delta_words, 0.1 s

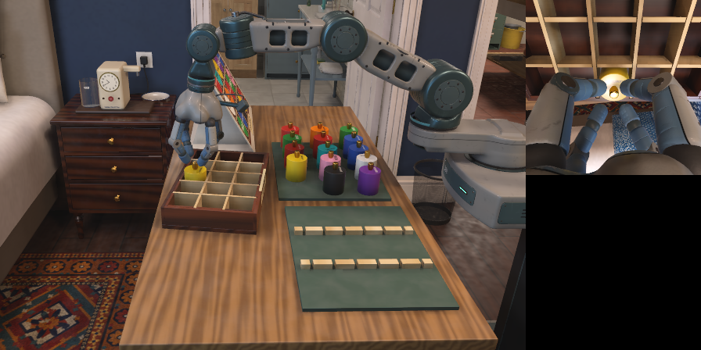R -144 480 1112, -10 99 2, -77 -7 -64, 31, tips 0 -25 158, 25 0 158, 0 25 157, -25 0 157. Base. Camera 585, 1 43 90, 100 -2 0

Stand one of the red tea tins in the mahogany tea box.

R right 19 up 17 away 13 ccw 1t500500500i500500500m500501500r500500500 B500500500
